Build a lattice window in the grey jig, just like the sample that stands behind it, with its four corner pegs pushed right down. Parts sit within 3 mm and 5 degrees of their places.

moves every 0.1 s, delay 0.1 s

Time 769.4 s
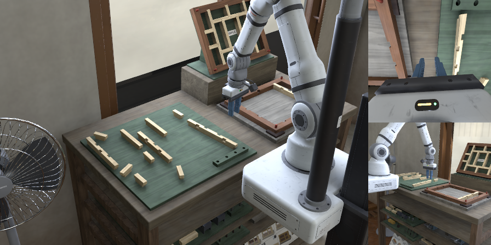C532 R550714618500600501428501431026e580573563

R462508471500498501500
R469512476
R481517485
R492520493
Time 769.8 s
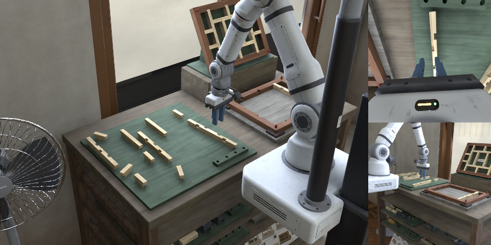C532 R534717606500600501430501429026e571574559

R499518498
R500512499
R500506499
hold
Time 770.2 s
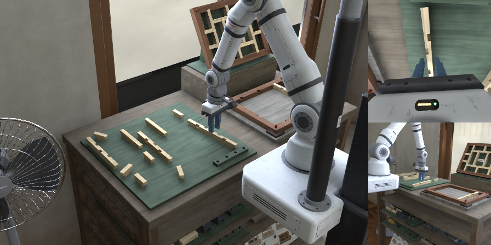C532 R532724605500600501430500429026e566578563

hold
hold
R501503499
R501508499
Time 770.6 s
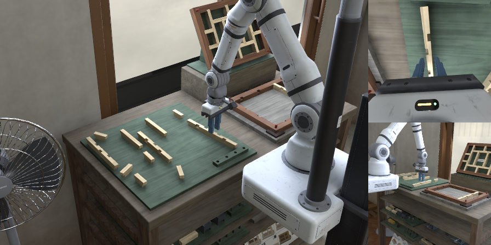C532 R532725605499600501430500429026e566579563

R500513499
R500515499
R500514499
R500511499
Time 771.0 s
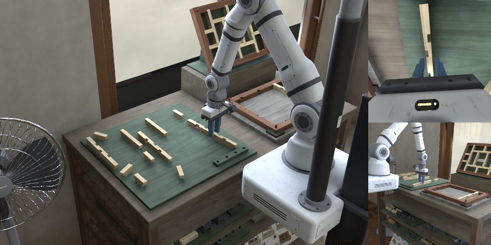C532 R532729605499600501430500429026e564582566

R500506499
hold
hold
R501501498500500500474
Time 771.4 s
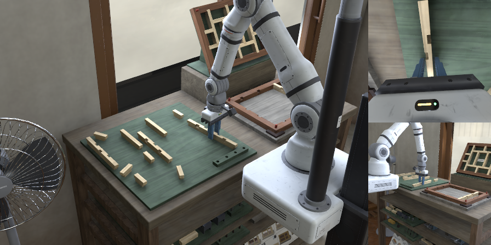C532 R532732605499600501430500429026e562584567

hold
hold
R500500499
hold
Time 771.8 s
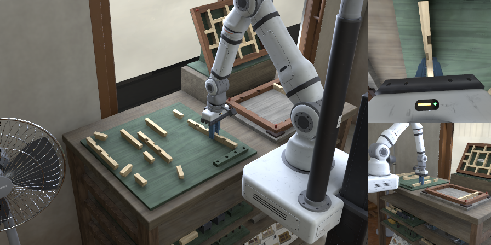C532 R532732605499600500430500429015e562584567

hold
hold
hold
R500492499
R500483499
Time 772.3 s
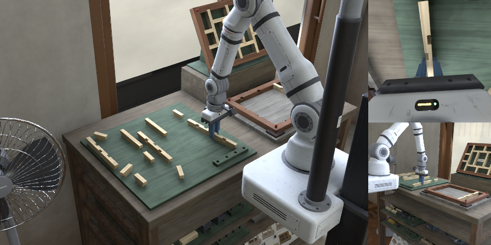C532 R532732605500600500430500429015e562584567

R501473499500503500500
R503469501500506499500
R506473504500511499500
R509480506500516500500
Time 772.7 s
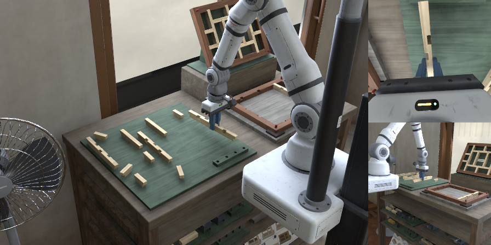C532 R532721606500600501426500433015e567577562

R511487507500519500500
R511491507500519500500
R510495507500519500500
R510496508501519500500
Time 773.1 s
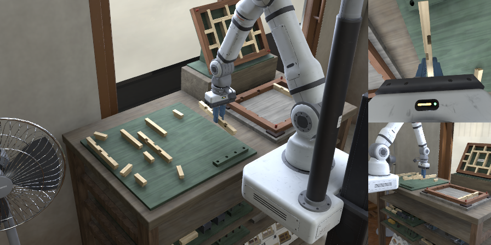C532 R537716609500600500411500455015e572574560

R511497508501519500500
R511498508500519500500
R511499508500519500500
R510499508500519500500
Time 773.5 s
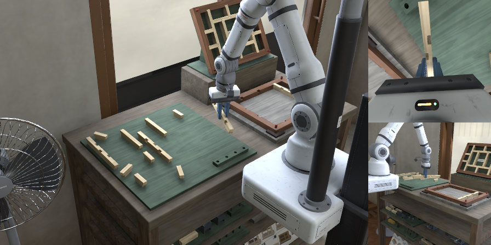C532 R541715613500600500402500482015e575573561

R510499508500519500500
R510500508500519500500
R511500508500519500500
R511500508500519500500
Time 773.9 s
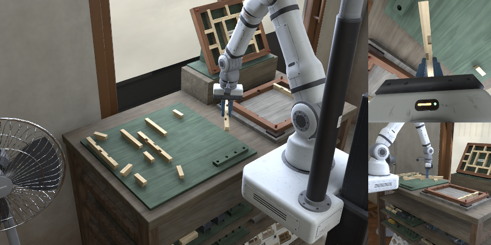C532 R545714617500600500400500510015e577574563

R511499509500519500500
R511500509501519500500
R511500509501519500500
R511500509500519500500
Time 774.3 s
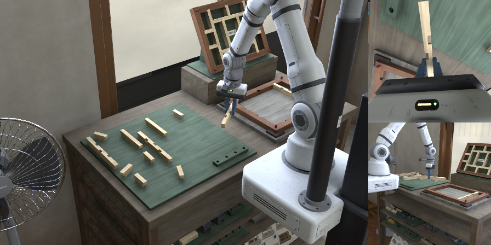C532 R549715621500600500407500537015e580574565

R511499509500519500500
R512500509500519500500
R512500508500519500500
R512500508500519500500
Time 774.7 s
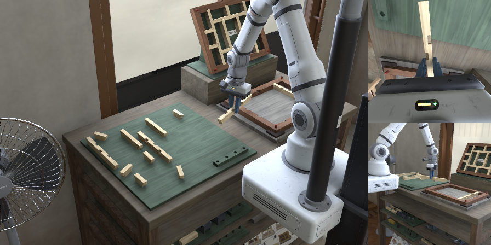C532 R554714625501600500421500561015e582575567

R512499509500519500500
R512499509500518500500
R512500509500518500500
R512500509501519500500
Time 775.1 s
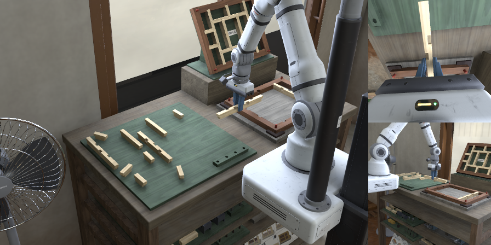C532 R558714629501600499441501581015e584576569

R512500509501519500500
R512499509500519500500
R512499509500519500500
R513500508500519500500
